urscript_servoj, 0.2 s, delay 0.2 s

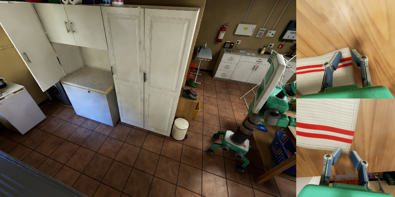R joints 106 -6 38 41 -36 -74 124, 666 -85 925, -4 0 -100, 100 -7 -4, 28. L joints 109 10 16 41 -20 -71 89, 697 333 924, -3 0 -100, 100 -7 -3, 31. Torso joints 296. Base. Camera -474 -1670 2028, -45 63 -63, 80 60 2
servoj([1.8528, -0.0962, 0.6640, 0.7211, -0.6249, -1.2896, 2.1635]) # right
rq_move(195) # right
servoj([1.8971, 0.1661, 0.2849, 0.7123, -0.3436, -1.2445, 1.5611]) # left
rq_move(187) # left
set_torso([0.296])
set_base([0.000, 0.000, 0.0000])

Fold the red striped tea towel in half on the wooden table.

servoj([1.8518, -0.0958, 0.6660, 0.7181, -0.6217, -1.2892, 2.1614]) # right
servoj([1.8969, 0.1657, 0.2851, 0.7113, -0.3426, -1.2458, 1.5612]) # left
rq_move(194) # left
set_base([0.000, 0.000, -0.0001])
